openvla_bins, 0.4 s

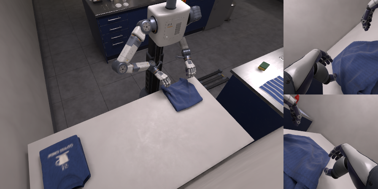R 223 -91 1377, 36 79 50, 60 21 -77, 41, tips 15 19 124, 21 74 125, 4 75 125, -12 76 122, -28 78 110. L 438 -178 1439, 8 91 42, -15 -40 90, 41, tips 15 -19 124, 21 -75 125, 4 -75 125, -13 -75 122, -28 -77 109. Base. Camera 1183, 0 -59 -81

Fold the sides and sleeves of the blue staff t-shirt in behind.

165 168 98 159 113 159 103 128 129 128 128 127 128 128 127 128 128 128 128 128 128 128 146 175 94 170 112 122 106 128 128 128 128 129 128 128 130 128 128 129 128 128 129 128 128 128 128
